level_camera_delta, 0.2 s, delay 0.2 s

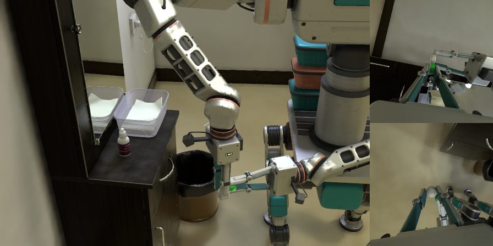R 77 824 957, 0 100 0, -27 0 96, 31. L 110 841 989, -97 0 -24, 0 -100 0, 15. Camera 864, -2 54 84, 100 3 0

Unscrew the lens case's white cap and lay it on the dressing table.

R502500498500409501489 L501499501499501500485
